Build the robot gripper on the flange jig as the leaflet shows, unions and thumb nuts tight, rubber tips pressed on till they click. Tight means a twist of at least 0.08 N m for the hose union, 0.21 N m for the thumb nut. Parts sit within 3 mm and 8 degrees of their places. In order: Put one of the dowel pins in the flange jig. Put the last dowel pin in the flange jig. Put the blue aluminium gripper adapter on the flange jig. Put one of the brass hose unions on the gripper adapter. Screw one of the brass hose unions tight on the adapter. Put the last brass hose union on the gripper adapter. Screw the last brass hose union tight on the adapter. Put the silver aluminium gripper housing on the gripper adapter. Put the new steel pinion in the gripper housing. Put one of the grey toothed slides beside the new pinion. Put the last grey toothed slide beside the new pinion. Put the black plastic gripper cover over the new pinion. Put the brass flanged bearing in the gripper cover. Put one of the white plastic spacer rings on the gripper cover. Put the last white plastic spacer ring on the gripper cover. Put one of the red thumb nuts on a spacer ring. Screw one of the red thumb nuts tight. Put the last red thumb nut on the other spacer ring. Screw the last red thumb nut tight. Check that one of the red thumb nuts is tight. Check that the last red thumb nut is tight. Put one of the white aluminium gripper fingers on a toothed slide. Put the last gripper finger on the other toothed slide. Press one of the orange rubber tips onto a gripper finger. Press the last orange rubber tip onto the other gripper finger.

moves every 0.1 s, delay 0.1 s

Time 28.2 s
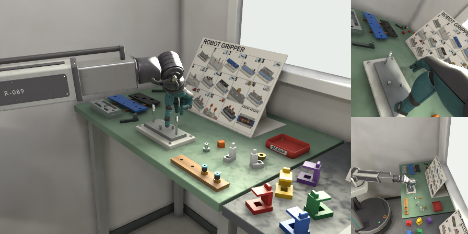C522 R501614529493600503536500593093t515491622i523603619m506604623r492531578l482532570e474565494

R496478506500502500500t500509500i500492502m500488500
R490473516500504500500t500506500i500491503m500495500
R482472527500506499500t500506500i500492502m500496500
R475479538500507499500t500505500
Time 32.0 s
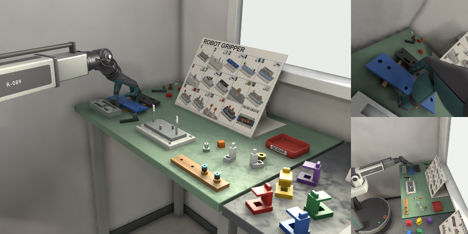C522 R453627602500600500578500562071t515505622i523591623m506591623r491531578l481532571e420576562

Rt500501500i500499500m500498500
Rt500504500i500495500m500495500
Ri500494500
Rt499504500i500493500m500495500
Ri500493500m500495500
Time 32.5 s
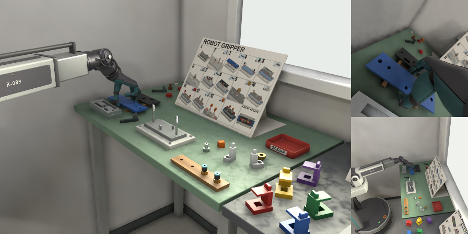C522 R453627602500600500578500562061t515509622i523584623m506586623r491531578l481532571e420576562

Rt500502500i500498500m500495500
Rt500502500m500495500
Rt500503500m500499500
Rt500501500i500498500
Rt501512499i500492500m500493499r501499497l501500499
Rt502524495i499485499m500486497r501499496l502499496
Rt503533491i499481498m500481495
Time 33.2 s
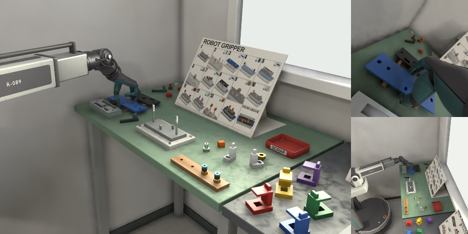C522 R453627602500600500578500562053t515513622i524581623m506581623r492531576l482531568e420576562

Rr500499496l502500496
Rt502533491i498480498m500481495r500499496l502500496
R501495500r500499496l501499496
R501489500m499481495r500499496l501499496
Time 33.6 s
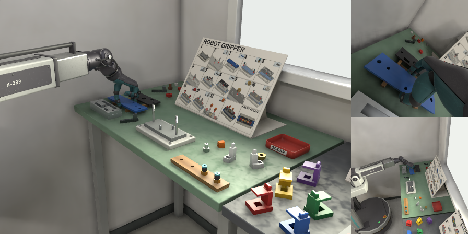C522 R453626602500600500578500562052t515513622i524580623m507580623r492530572l484531563e420576562

R502485500t503534490r500499496l501499496
R502484500501500500500i498481498r500499496
R501489500r500499496l500500498
Rr500499496
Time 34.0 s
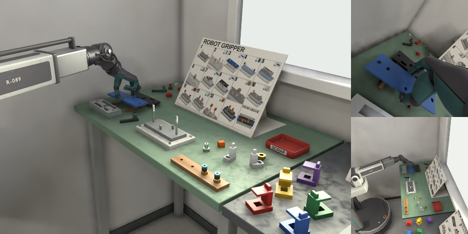C522 R454621602500600500578500562052t515513622i523580623m506580623r492528568l484530559e421571561

hold
Rr500500497l500501499
R501497500
R501487499
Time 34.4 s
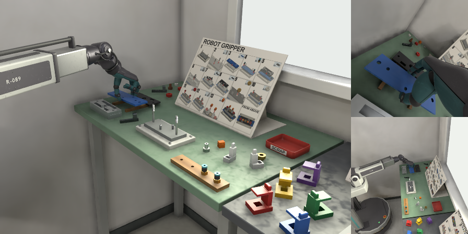C522 R454621602500600500578500562052t515513622i523580623m506580623r492528565l483531557e421571561

R502475497
R505463492r500501498
R510457485500501500500
R516459473
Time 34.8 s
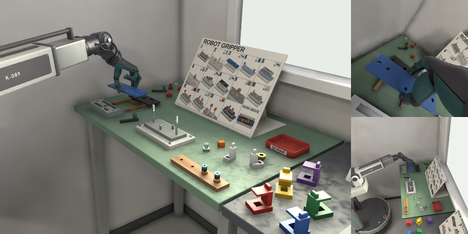C522 R456606599500600501579499562052t515513622i523580623m506580623r492529564l483531557e422559558

R522467463500501501500
R526479455
R529489450500500501500
R532495448500500501500
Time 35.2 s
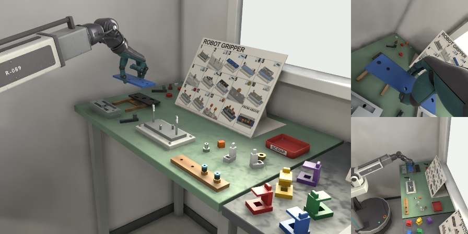C522 R467596578499600501579500561052t515513622i523580623m506580623r492529564l483531557e430551542

R533498448500501501500
R531499448
R529499448
R528498449500501500500
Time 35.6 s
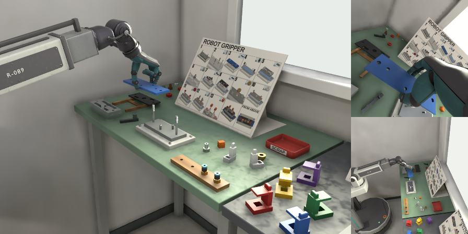C522 R479596558498600502579501561052t515513622i523580623m506580623r492529564l483531557e440551523

R529498450
R526501455
R523504461499501501500
R518509471
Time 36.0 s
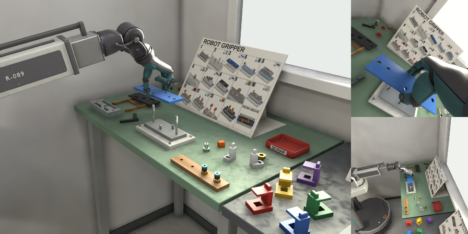C522 R490596538497600502580501560052t515513622i523580623m506580623r492529564l483531557e449551507

R514514479
R508517488t501534490m500482496
R504516496
R500510501
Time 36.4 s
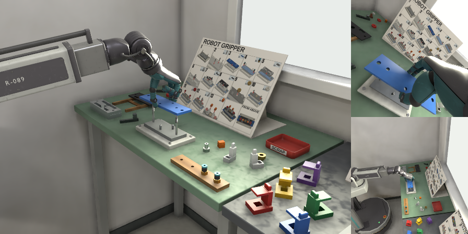C522 R493603532497600502580502560052t514513622i523580623m506581623r492529564l483531557e452557502

hold
R500499501
hold
Rt504534490i499481497
hold
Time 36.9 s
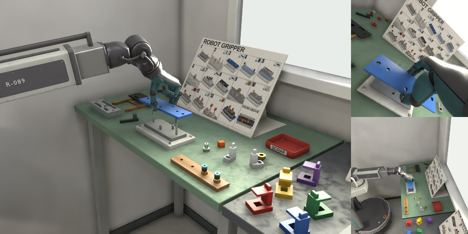C522 R493604532497600502580502560052t513513622i523580623m506581623r492529564l483531557e452557502

hold
R500499501
hold
hold
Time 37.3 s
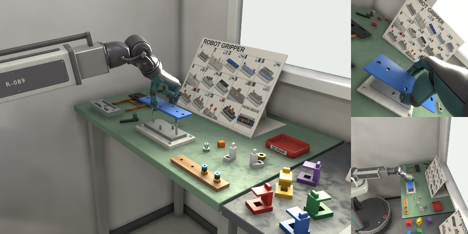C522 R493604532497600502580502560052t514513622i524580623m506581623r492529564l483531557e452557502

hold
R500502501500501499500
R499504501499503498500t505534490m499481495
R499504500
R501503500
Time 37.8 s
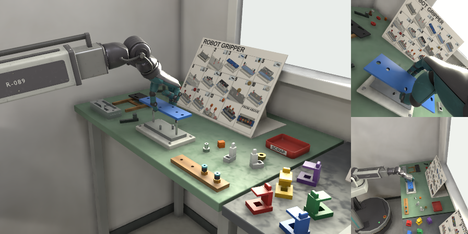C522 R493605532499600501582501558052t515513622i524580623m506580623r492529564l483531557e450559503

R502502500
R501502501
hold
R500502501
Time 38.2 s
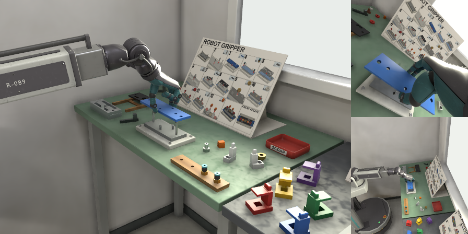C522 R493606532499600501582500557052t516513623i524580623m506580623r492529564l483531557e451559503

hold
hold
R500503501
R500504501
hold
R501505501
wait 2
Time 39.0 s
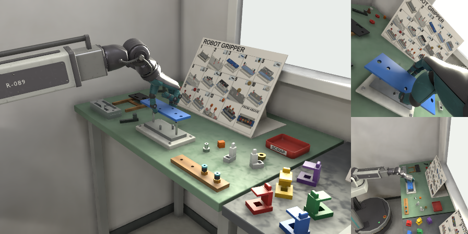C522 R493607532499600501582500557052t516513623i524580623m506580623r492529564l483531557e451560503

R500502501
R500499501
R500498501
R500497500t502534489m500483496
R500497500
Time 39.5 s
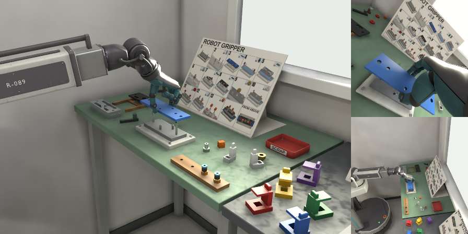C522 R493606532499600501582501557052t516513623i524580623m506580623r492529564l483531557e451559503

hold
hold
R501499500499498500500
R501499500499497499500
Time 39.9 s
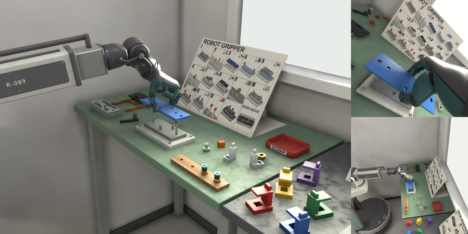C522 R493606532499600501582501558052t516514622i524580623m506580623r492529564l483531557e451559503

R500501500
R500502500500499500500
R500502501
R501501501
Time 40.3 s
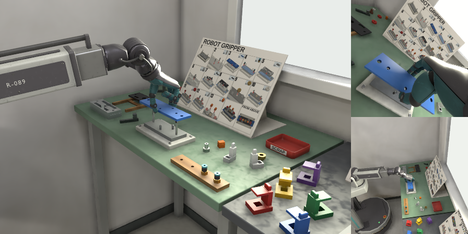C522 R493606532499600500580501560052t516514622i524580623m506581623r492529564l483531557e451559503

R501501501
R500501500
R500501500
hold
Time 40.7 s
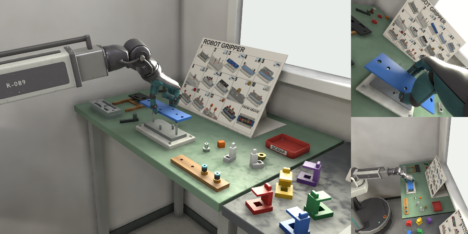C522 R493607532499600500580501560052t516514622i524580623m506581623r492529564l483531557e451560502

hold
R500499501t501533490m499481495
R500500501
R500507501
R500515501
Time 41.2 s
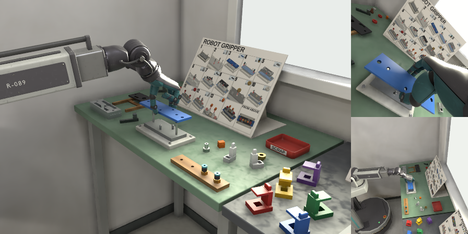C522 R493609532499600500580501560052t515514622i524580623m506580623r492529564l483531557e451561503

R500519500
R501520500
R501520500
R500519500
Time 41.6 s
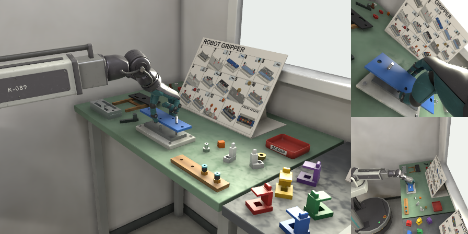C522 R493617532499600500580501560052t515513622i524580623m506580623r492529564l483531557e451568503

R500515500
R500512501
R500507501
hold
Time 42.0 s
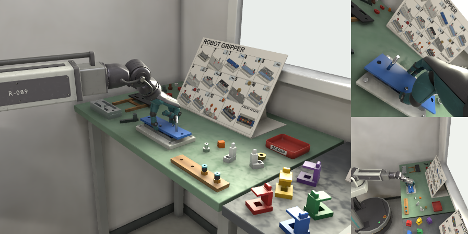C522 R493622532500600500580500560052t515514622i524580623m505580623r492529564l483531557e451572503

hold
R501501500
Rt501518496i499490499m500491498
Rt499500500i500501500m500501500r500500499
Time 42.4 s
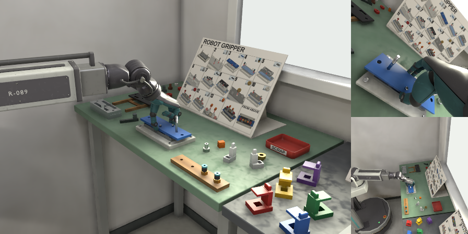C522 R493622532500600500580500560052t515513622i524581623m506581623r492529564l483531557e451572502

Rt500499500r500500499
Rr499500500
Rt500500499i500501500m500501500r499500500
Rt500499500r500500499
Rt500496500i500505500m500505500r500500501l500500501
R500501501t500492500i500508500m500508500r500500503l500500502
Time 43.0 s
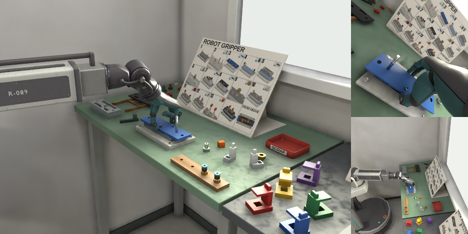C522 R493623532499600500580500560058t515510622i524583623m506584623r492529565l483531557e451572502

Rm500509500r499502509l500500509
Rt500497500m500504500l500500506
Rm501500500r499501506l500501508
Rt500501500r500501504l500501506
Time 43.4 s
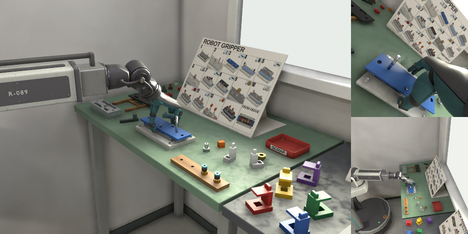C522 R493623532499600500580501560073t515503622i524591623m506592623r492530573l482531564e451573503

R501497500r500501503l500501506
R501490500r500501502l500501502
R500484500l500501502
R500482500
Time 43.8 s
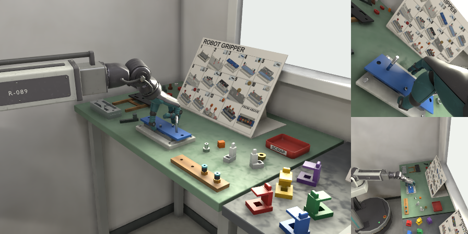C522 R493620532499600500580501560072t515504622i524591623m507591623r491532578l482532569e451569502

R501486500
R501493500
hold
hold
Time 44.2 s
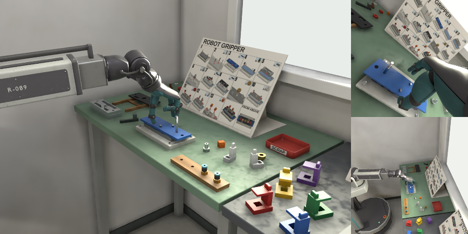C522 R493615532499600500580501560072t515504622i524591623m507591623r491532578l482532570e451566502

hold
Rt501499500i499502500m499495499
Rt500494500i496506498m498480496
Rt500489500i494510497m498464486
Rt500488500i494510497m500457472
Rm501470472
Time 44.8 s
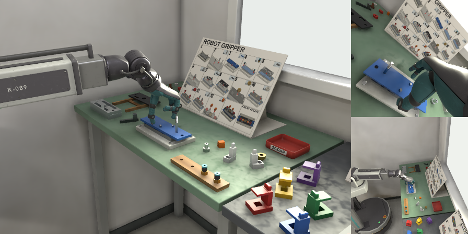C522 R493615532499600500580501560068t515494622i518601620m505553609r491532578l482532570e451566502

Ri498503499m501484480
Rm501494490
Rt500499500m501497495
R500498500t500501500i499499501
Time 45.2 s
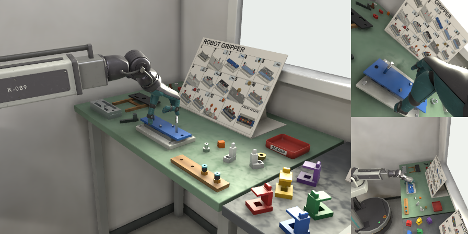C522 R493615532499600500580501560065t515490622i516603619m506537588r491532578l482532570e451566502

R502488498t500505500i499495502
R504477492501500501500t500508500i499493502
R510472479502500502500t500510500i500491503
R517473465503500502500t500510499i500490502
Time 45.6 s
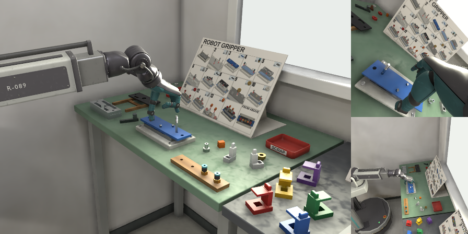C522 R495607527498600501580501560053t515498622i515596621m506536587r491532578l482532570e453560498

R522482452504500502500t500511500i500490502
R524492444504500503500t500511500i500490501
R526498441504500504500t500509500i500491501
R527501441504500504500t500507500i500491500
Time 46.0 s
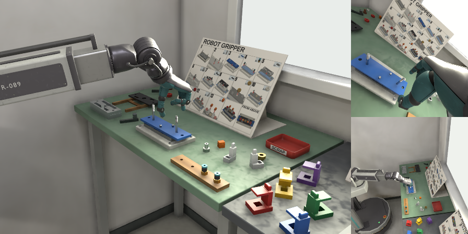C522 R505602505494600508580500560033t515511622i515583623m506536587r491532578l482532570e463556477

R525501441504500504500t500505500i500491500
R523500441504500503500t500505500i500490500
R523502445504500503500t500506500i500495500
R522505450503500503500t500507500i500496500
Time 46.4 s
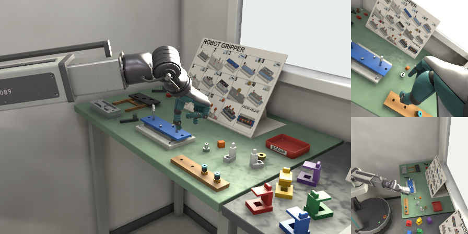C522 R514602480489598515580500560021t515518622i515572623m506536587r491532578l482532570e475557454

R519510457502500502500t500507500i500496500
R514514465501500502500t500504500i500497500
R509519478501500501500t500499500i500496500m500500499r500499499
R505521490t500501500i500499500m499500500r500499500
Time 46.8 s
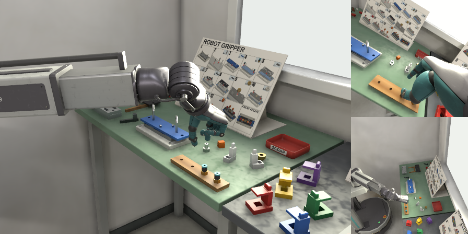C522 R520607465486597518580500561013t515524622i515569623m506536587r491532578l482532570e483562439

R502514497i500499500
Rt500503500i500499500m500499499r500500499
Rt500503500i500501500m501500500r500500499
hold
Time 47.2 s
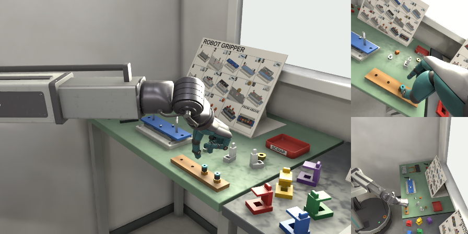C522 R521612463487597518580500561010t515526622i515567623m506536586r491531578l482532570e483565438

hold
hold
R501510501500501501500
R501520501
R501523501
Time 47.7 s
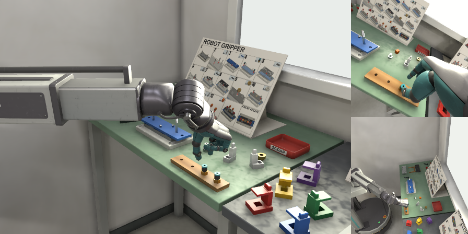C522 R521616463486597518580500560010t515527622i515568623m507536586r491531578l482532570e484569438

R500521501
R500517501
R500513501
hold
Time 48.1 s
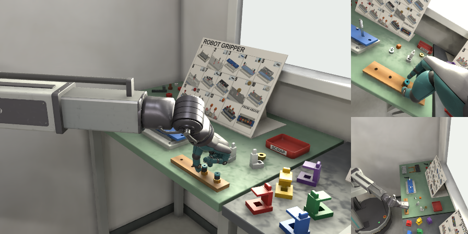C522 R521624463486597518580500560010t515527622i515568623m507536586r491531578l482532570e484575438

hold
R500500501
hold
Rt500502500i500497500
Rt500506500i501494499
hold
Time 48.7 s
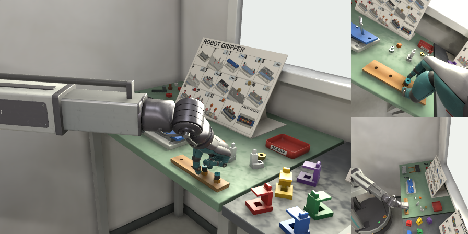C522 R521624463486597518580500560006t515529622i516565623m507536586r491531578l482532570e483575438

Rt500505500i500498500
Rt500505499i500501500
hold
Rt500504500i500498500
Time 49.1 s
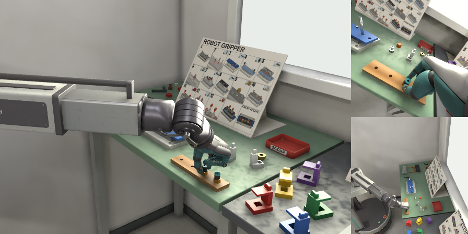C522 R521624463486597518580500560000t515535622i516564622m507536586r491531578l482532570e483575438

Ri500495499
Rt500501499i500497499
Rt501507497i501493499m500499498r500500498l501500499
Rt501513494i502488497m500498496r500499496l501499496
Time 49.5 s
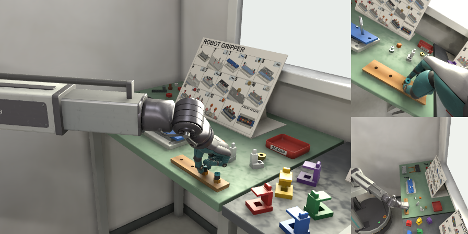C522 R521624463486597518580500560000t515536622i516562622m507536586r491531578l482532570e484575438

Rt501514494i502486496m500498496r500499496l502499496
Rt501514494i502486496m500498496r500499496l502499496
R500499501i503485496m500498496r500499496l501500496
R500493501i502485496m500499496r500499496l501499496
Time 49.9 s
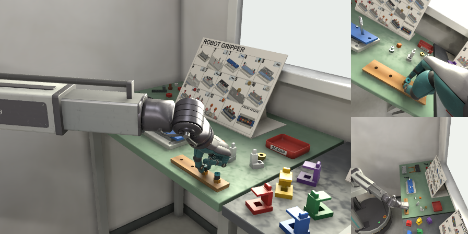C522 R521624463486597518580500560000t515537621i516561622m507534581r492530574l483531565e483575438

R500487501499500499500t502514495m500499496r500499496l501499496
R501484501t502514494m500499496r500499496l501500496
R500485502m500499496r500499496
R500491501t502515494m500499496r500499496
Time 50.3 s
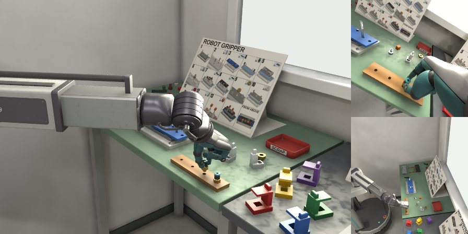C522 R521619463487598518580500560000t515537621i516561622m507532576r492529569l484530559e483570439

Rm500499496r500500496l500500498
R501500501
Rm500500497r500500497
hold
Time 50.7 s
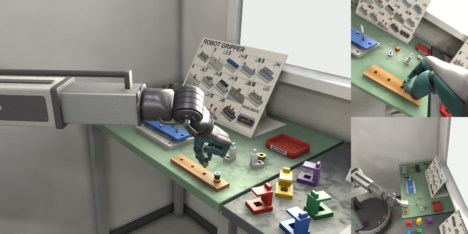C522 R521617463487598518580500560000t515537621i516561622m507532571r492528565l484530556e483570439

hold
R500498501
R500494501e500494500
R500489501e500489500
R500484501e500484500
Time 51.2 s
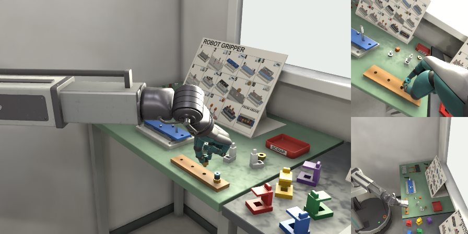C522 R521614463487598518580500560000t515537621i516561622m507532571r492528565l483530556e483567439

R500478501e499478500
R500473501e500474500
R500475501e500475500
R500477501e500477500
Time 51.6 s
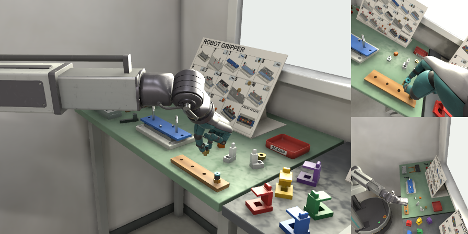C522 R521604463487598518580500560000t515537621i516561622m507532571r492528565l483530556e483557439

R500478501e500478500
R500479501e500479500
R501479501e500479500
R501480502e500480500
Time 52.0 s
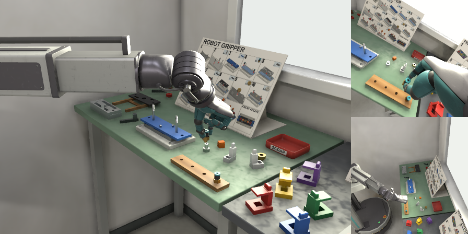C522 R521595463487598518580500560000t515537621i516561622m507532571r492528565l483530556e483547439

R500479502e499479501
R500479501e499479500
R500479501e500479500
R500479501e500479500
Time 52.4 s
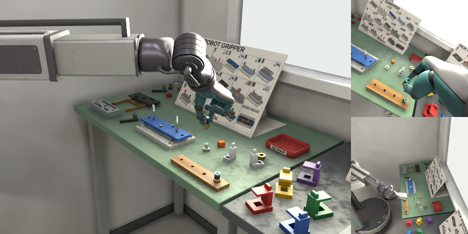C522 R521587463487598518580500560000t515537621i516561622m507532571r492528565l483530556e483538439

R500479501e500479500
R500479501e500479500
R500479502e500479500
R500480502e500480500
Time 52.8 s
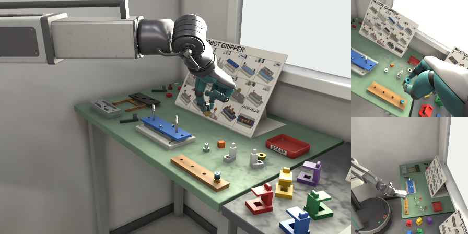C522 R521578463487598518580500560000t515537621i516561622m507532571r492528565l483530556e483529439

R501484501e500483500
R501490501
hold
hold
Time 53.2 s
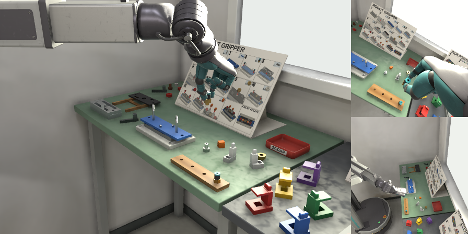C522 R521572463487598518580500560000t515537621i516561622m507532571r492528565l483530556e483525439

hold
hold
R499498502
R498495508500498500500
